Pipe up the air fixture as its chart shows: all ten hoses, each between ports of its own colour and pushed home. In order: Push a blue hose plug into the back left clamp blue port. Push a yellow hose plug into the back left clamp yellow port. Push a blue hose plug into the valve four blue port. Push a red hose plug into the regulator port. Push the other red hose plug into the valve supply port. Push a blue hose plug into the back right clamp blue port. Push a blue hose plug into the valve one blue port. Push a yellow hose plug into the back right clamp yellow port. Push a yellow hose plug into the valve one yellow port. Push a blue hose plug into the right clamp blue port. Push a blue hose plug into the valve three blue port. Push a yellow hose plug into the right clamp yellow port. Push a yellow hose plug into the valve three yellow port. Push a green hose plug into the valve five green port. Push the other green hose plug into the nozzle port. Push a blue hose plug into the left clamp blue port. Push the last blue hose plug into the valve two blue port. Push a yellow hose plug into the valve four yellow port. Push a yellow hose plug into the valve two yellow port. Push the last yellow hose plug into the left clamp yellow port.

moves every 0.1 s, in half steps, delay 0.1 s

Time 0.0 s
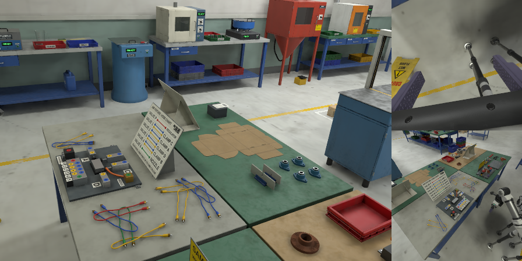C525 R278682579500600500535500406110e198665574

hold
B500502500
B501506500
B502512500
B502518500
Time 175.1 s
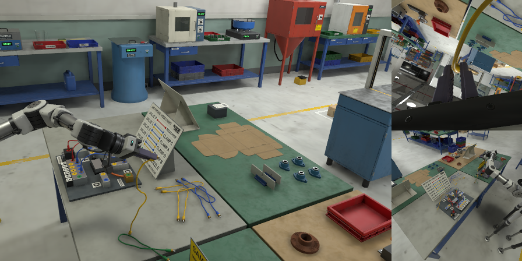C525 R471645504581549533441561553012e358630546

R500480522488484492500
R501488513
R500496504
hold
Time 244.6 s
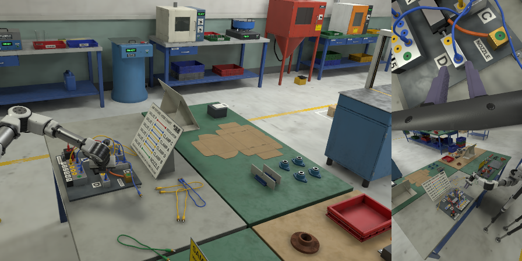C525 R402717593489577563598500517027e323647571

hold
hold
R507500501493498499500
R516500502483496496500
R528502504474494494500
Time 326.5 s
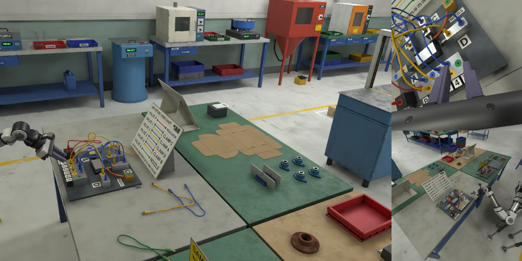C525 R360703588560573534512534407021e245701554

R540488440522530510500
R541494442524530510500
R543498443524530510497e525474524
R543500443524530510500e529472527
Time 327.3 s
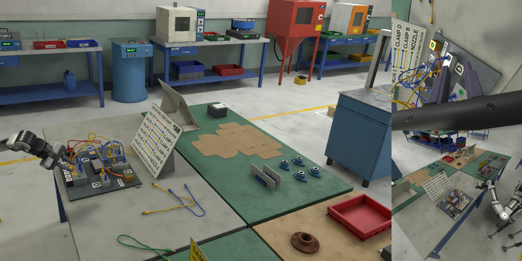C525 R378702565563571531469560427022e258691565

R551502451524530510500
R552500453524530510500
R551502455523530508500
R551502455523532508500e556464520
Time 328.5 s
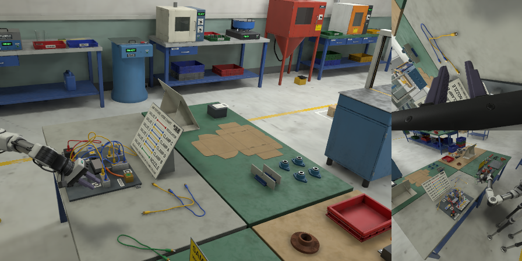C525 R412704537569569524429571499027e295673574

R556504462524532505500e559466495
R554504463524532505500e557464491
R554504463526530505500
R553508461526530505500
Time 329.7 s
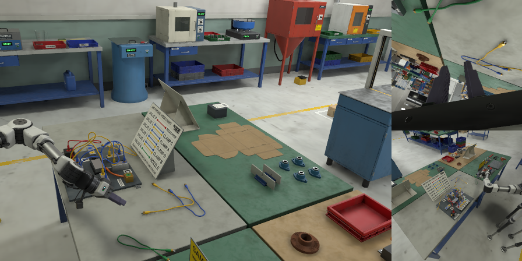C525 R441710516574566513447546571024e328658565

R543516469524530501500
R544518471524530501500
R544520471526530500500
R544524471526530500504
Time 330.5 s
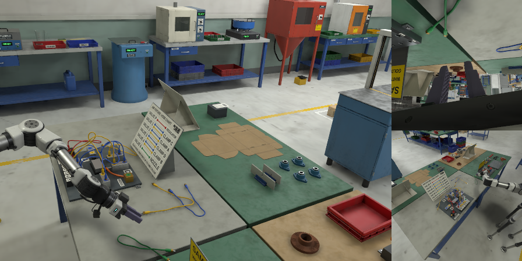C525 R460719505578563504483515597025e345655554

R568552472523528499500
R574564474519524499500
R570578482513516499500
R559584491
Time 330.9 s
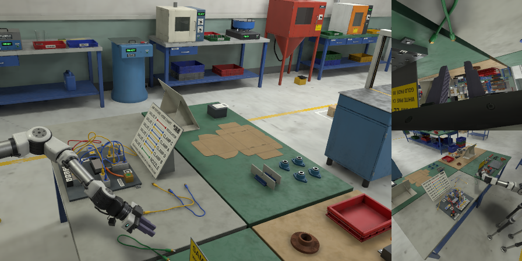C525 R474732500578562500500501600025e356660542

R542574496502502499500
R524558501
R510532502
R503512501
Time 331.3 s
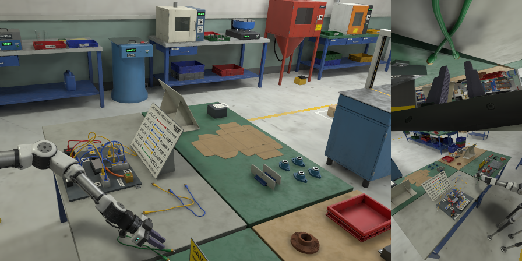C525 R481744500578562499501500600025e360669536

hold
hold
R504504498500500500496
R508508499500502500500
R514514498500504500500
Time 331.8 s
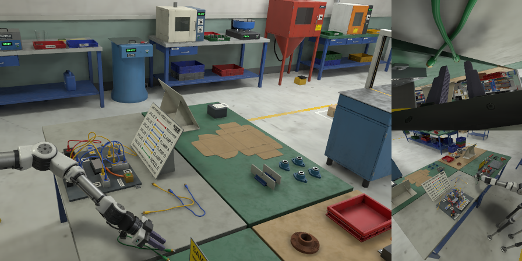C525 R481744499578562499501500600025e361670535

R518518501500504500500
R519520499
R519520499500502500500
R514514498
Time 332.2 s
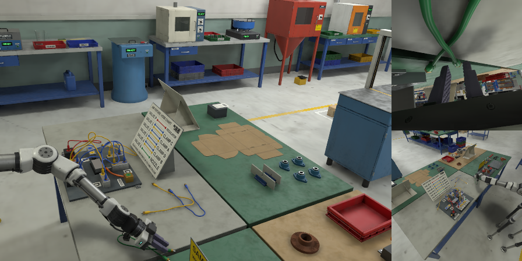C525 R485748500578562497504500600021e363672530

R511510500
hold
R502504499
hold
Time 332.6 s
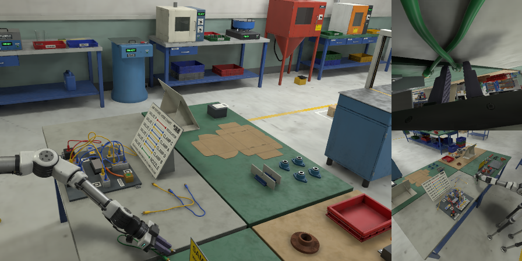C525 R486749499578562497504500600021e364673529

R502504499500500500479
hold
hold
hold
R499504498
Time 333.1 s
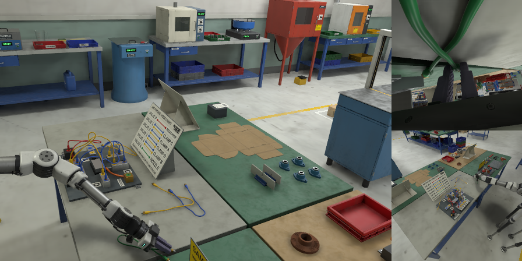C525 R487749500579562497504499600012e364673528

hold
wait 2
R498480501
R495454504
R496418510500498500500
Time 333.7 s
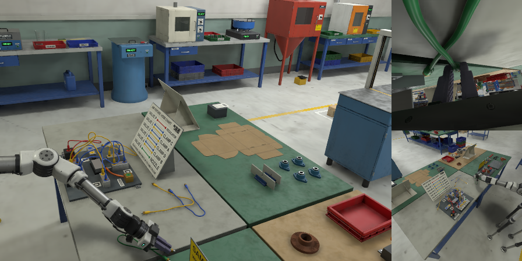C525 R486743500578562497504500600012e363670530

R495400513500496500500e491422525
R494390516498496501500e487414525
R489390515497494499500e482416525
R480390515496490500500
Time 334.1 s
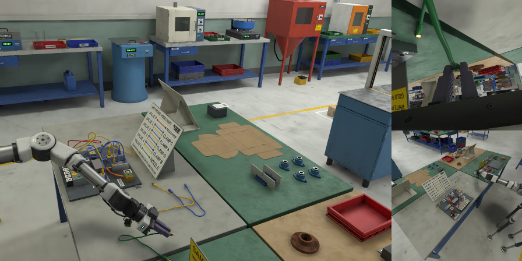C525 R485724503579562499501500600012e361654536

R472394511493488499500
R468396511490486498500
R468396511490484498500
R470392510488480498500
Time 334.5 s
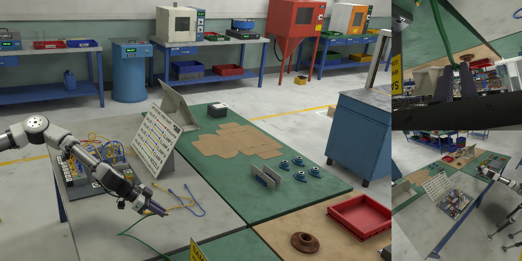C525 R478703505580560503491506599012e354640542

R470392510488480496500
R470392512485480495500e465462521
R472396516485480495500e466484527
R476396521482478494500e472494527
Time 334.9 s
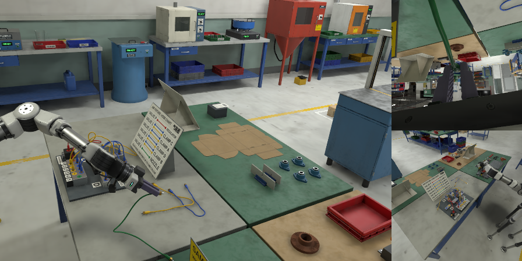C525 R472681507580559509478516596012e347632546

R481394521482476492500e475486519
R481392521480476493500e481494517
R479392517477476492500e481490512
R478398520475474491500e487496510
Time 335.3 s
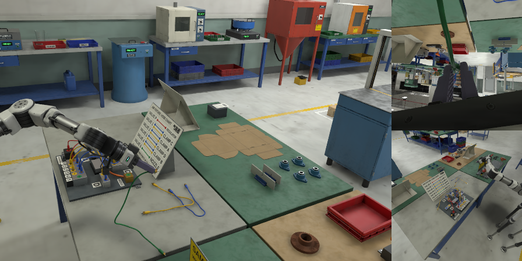C525 R467657512582556515462533586012e342631550

R479406517476472490500e492500506
R481422521475472491500
R481438521475472491500
R479462522475472491500
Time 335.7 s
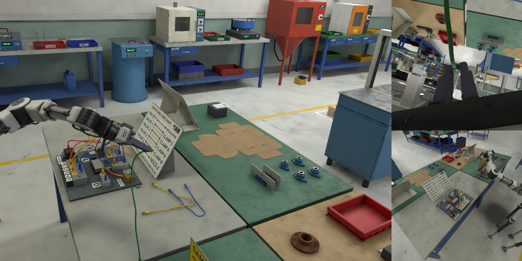C525 R463642516582554521449550570012e340630551

R475480519475472493500
R475492519474474494500
R475498519474474494500
R475500517475474491500
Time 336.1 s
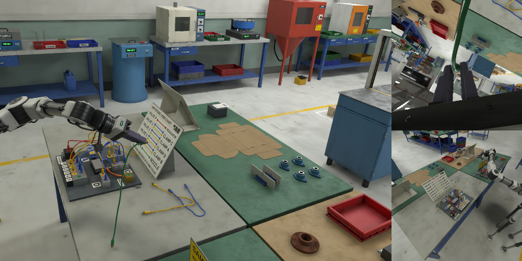C525 R459640519580554525442563552012e338630553

R473502513475472491500
R473502513475472491500
R471500514475474491500e489502509
R470500512475474491500e487502510
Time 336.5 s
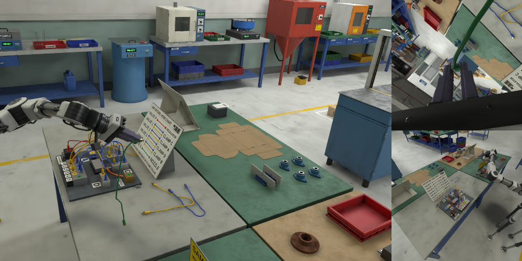C525 R453640522579553531439574528012e336632555

R470500512474474489500e489504511
R472500511474474489500
R471500514474474489500
R472502516474472489500
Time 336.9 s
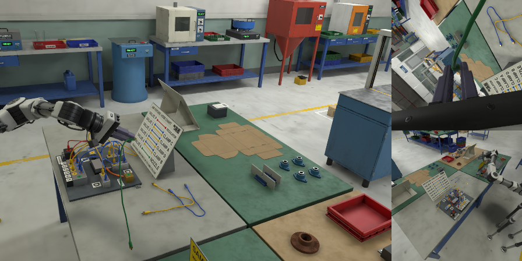C525 R446640525577553536443582499012e333633558

R472502516476472488500
R475502517476472488500
R473504518476474488500
R474510520476474488500
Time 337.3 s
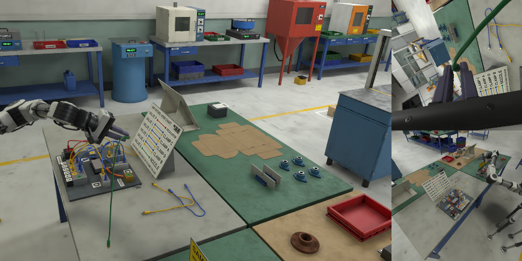C525 R441641528574553541453585475012e332636560

R474520520476474488500e489514511
R475528519476472488500e487506510
R475532519476472490500e487508510
R475536519475472491500e489522511
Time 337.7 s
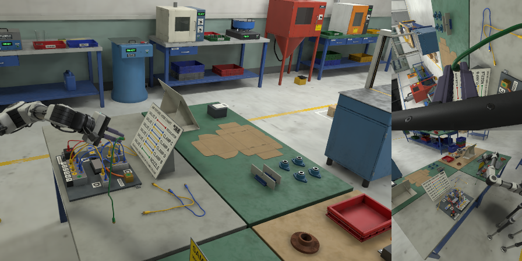C525 R436646532570555546467582453012e329639562

R472540522475472491500e488532514
R471542523476474488500e487538516
R469542524476474488500e485538515
R467542525476472488500
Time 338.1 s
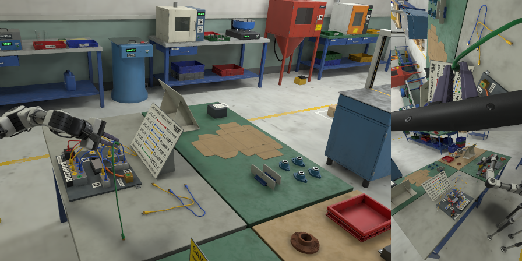C525 R430653536566557549482575436012e326646565

R463546526476472488500
R461544531476472488500
R459548537474474489500
R456552540474474489500
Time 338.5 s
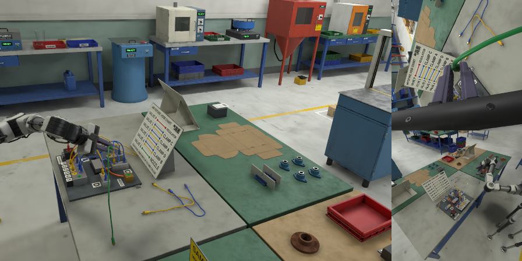C525 R422663542561561551501563423012e321656568

R454556545476472490500e454552519
R449558549476472490500
R445558551475472491500
R442564554475472491500
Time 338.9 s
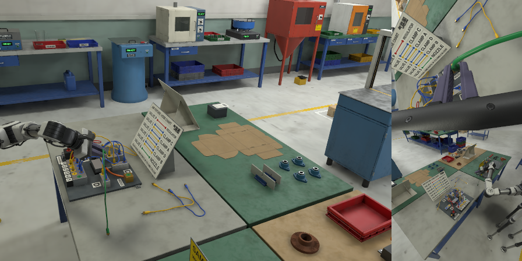C525 R412674552556565551521548415012e310668572

R443562556477472492500
R452552546480478493500e441550505
R464536532485484495500
R480518515
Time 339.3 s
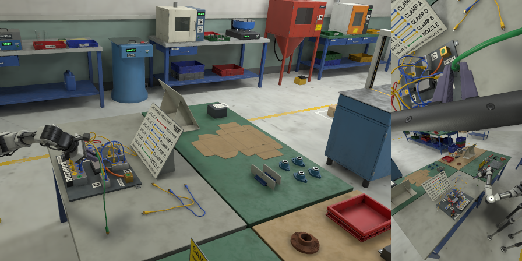C525 R402685562552570550538534414012e299679573

hold
R500502500500500500500
hold
hold
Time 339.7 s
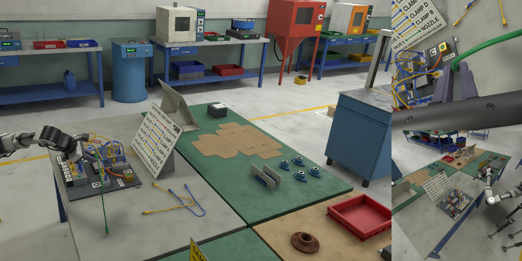C525 R401686562552570550538534414012e298680572

hold
R486512512496496500500
R469526526490492498500
R454542541486486497500
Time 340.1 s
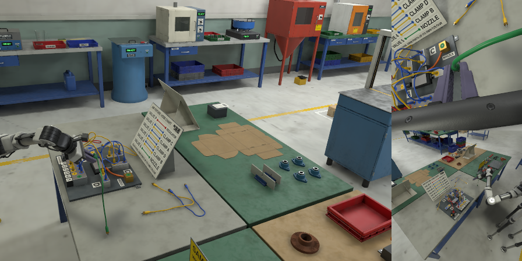C525 R397689565550571549542529414012e294682572

R445552551481482497500
R441560561481480497500e425550486
R441560566481482497500e422546480
R441560568483482496500e428544478
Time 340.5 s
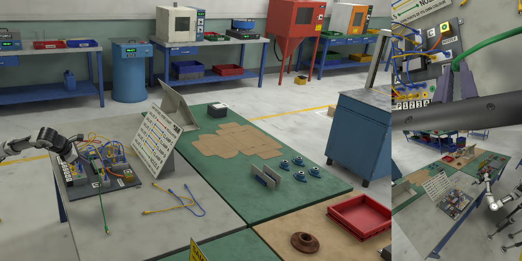C525 R385701577546576546553517417012e280693569

R443560567484482498500e435544475
R447562570484482498500e444542474
R450558573484482498500e449536471
R451556575484482498500e457530475
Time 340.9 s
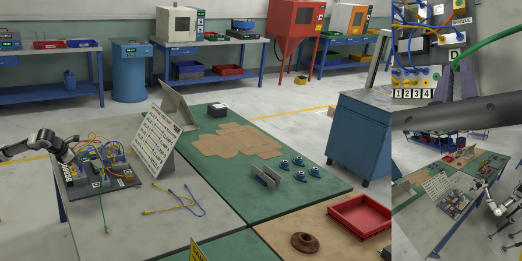C525 R375713591542580542564507423012e268701564

R453552574486484497500e465524478
R459558569487486499500e472524479
R466562559489488500500e480524478
R481558538496492500500e488524481
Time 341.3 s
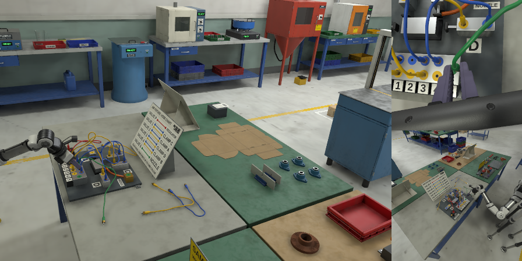C525 R367724604539583539570501429012e262706559

R494548516e493522483
R501528502
R502510499500500500500
hold
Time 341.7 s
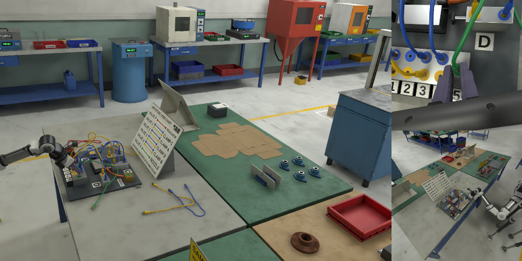C525 R366730606539583539571500430012e262709557

hold
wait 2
R497502499
R497506497
R498510496
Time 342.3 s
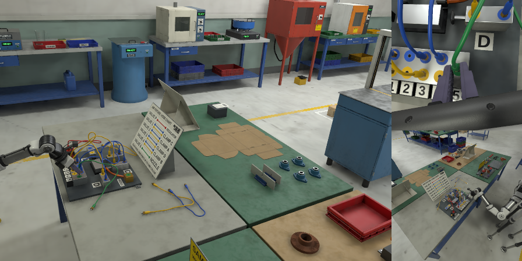C525 R366731605539583539571500430012e261709556

R498510496
R499508498
R500506500
R500508500
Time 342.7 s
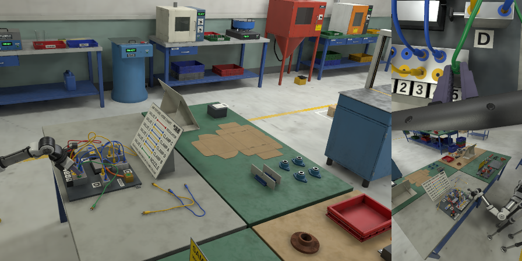C525 R366732605539583539571500430012e261710556

R498510501
R500512500
R500514500
R500516500
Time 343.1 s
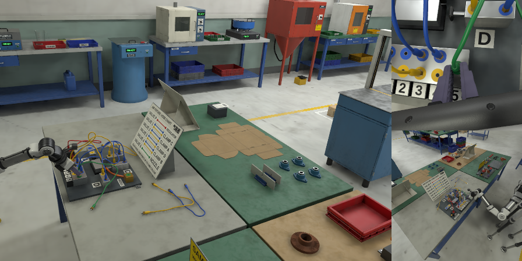C525 R366733605539583540571500430012e261711555

R500518500
R500520500
R500522500
R499520498
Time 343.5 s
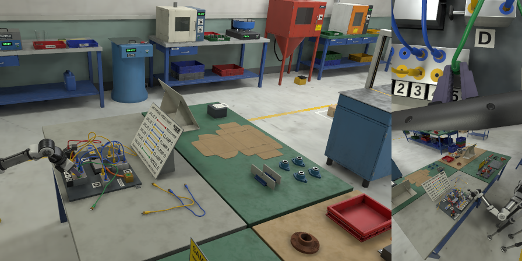C525 R366735605540583540571500430012e261712554

R499520498
hold
hold
R499512498
R501506497
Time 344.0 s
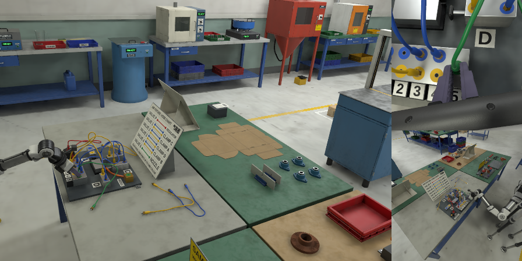C525 R366735605540582541571500430012e260713554

R501500497
R501498497
R499496498
hold
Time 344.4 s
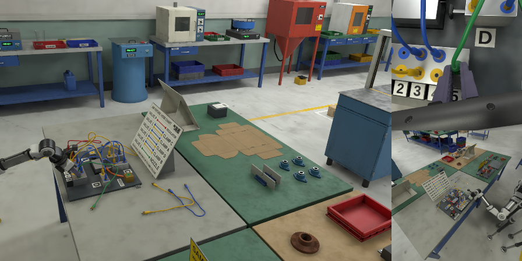C525 R366735605539583540571500430012e261712555

hold
R499498498
R499498498499500498515
R499500498499500498512
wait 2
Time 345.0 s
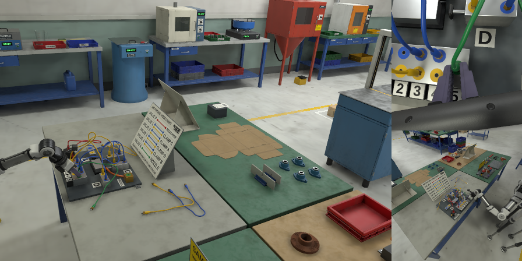C525 R366735605539583539571500430027e261712554

hold
hold
R500498500
R495486493e494490507
R488474488
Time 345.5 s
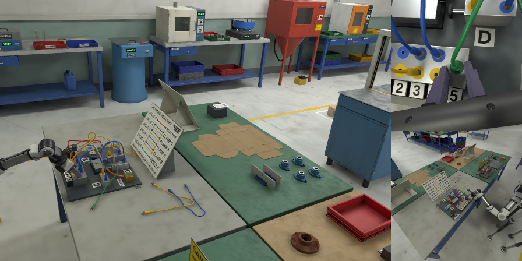C525 R366734604539583539571500430024e261712555

R482458482
R478446479
R481438480
R484440483
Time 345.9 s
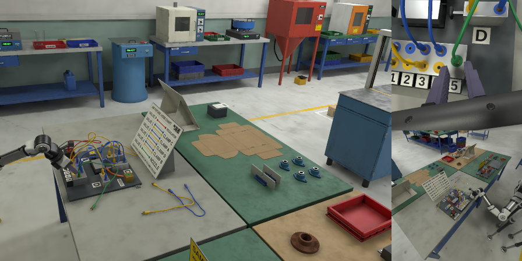C525 R362724600539583539571500430024e258709556

R488452488e495474513
R490466491
R494482496
hold
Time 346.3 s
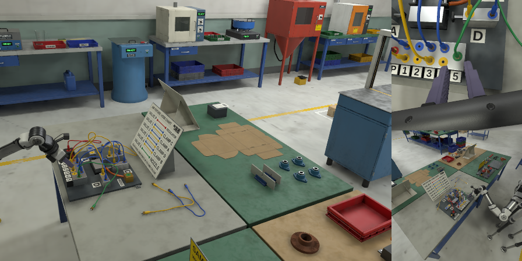C525 R360716598539583539571500430024e257705558

hold
hold
hold
R510490483494496496500
R521476463488490492500
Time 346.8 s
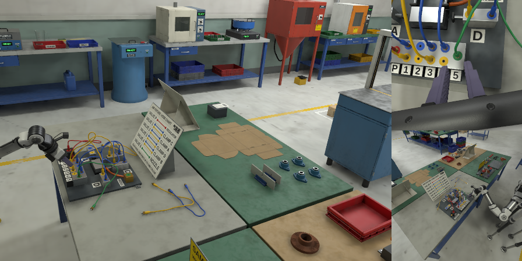C525 R361714596540583538572497431024e257705558

R537462443481484486500
R544454434476482484500e550500516
R549454430472480484500e555498518
R548456433470480484500e556496516
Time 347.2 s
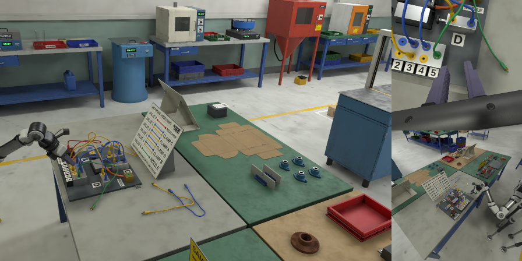C525 R369707585544584531579480441024e267705561

R547464437470482484500e556502509
R546470444468484485500e554504506
R545482457467484488500e548508502
R542490472465484489504e543508499
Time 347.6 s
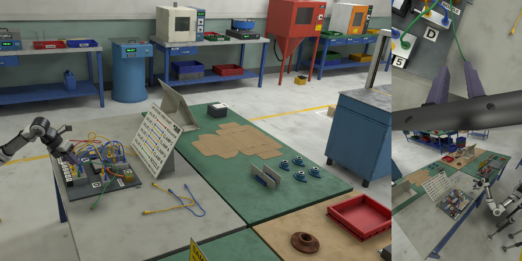C525 R379700573550585516582459461024e278706562

R540498481464484491500e538508497
R540502488465486493500
R542506491464488496500
R544510492462490498497
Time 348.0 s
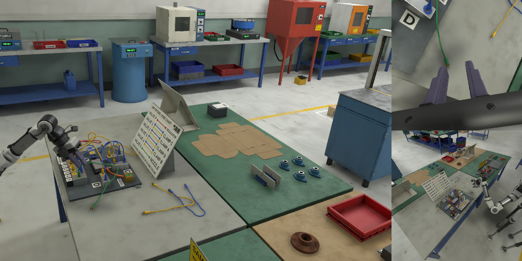C525 R387701571553585499583448481028e286707562

R545512494464490502500
R543512495463490505500
R542514496464492508500
R540516497463496511500
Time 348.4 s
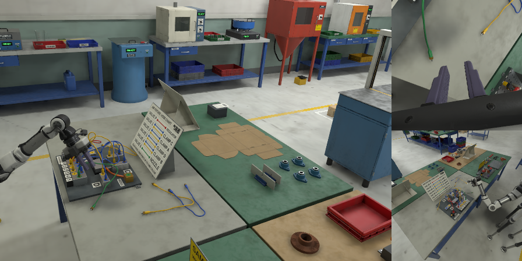C525 R396704570550584480586449500026e295707562

R538518497465498515500
R532522498466500518500
R523524497470504521504e542470507
R514526496471508523500e535460511
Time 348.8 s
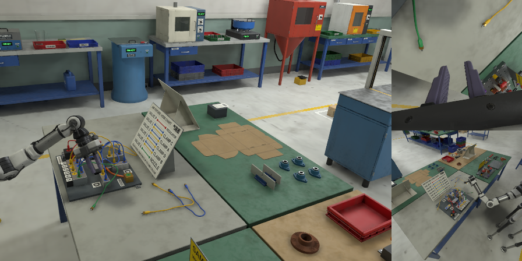C525 R402708569539583459592462509026e304702563

R503528497475514523500e530454516
R497530497478518524497e530452514
R489532500479522524500e533450512
R486534504481526523500e540448507
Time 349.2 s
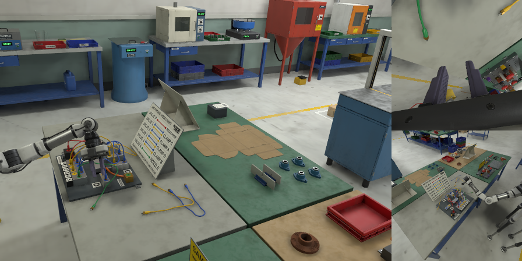C525 R401715569518580442598479501030e311692566

R485538506486528523500e550450501
R488542507488528524500e560450493
R489554509491528525500e573452483
R487566510492526523500e580466469
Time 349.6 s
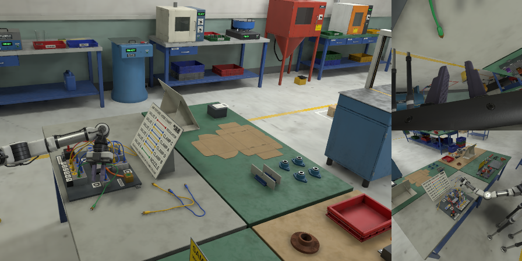C525 R399724571493575434598495483027e323682565

R487584501496518517500e558500467
R488596488498508510500e529530475
R490586480500502504504e499542487
R493558477e486534497
